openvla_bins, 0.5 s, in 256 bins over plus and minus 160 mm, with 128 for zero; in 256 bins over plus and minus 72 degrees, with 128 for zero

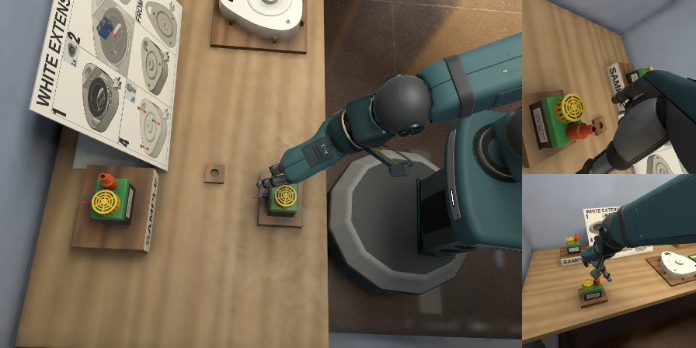R 52 -9 671, -20 8 98, -87 45 -21, 71, tips 15 -12 123, 15 105 124, 6 43 76. Camera 769, 7 -31 -95

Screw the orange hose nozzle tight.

128 131 133 128 128 128 124 128 142 130 128 114 130 128 128 128
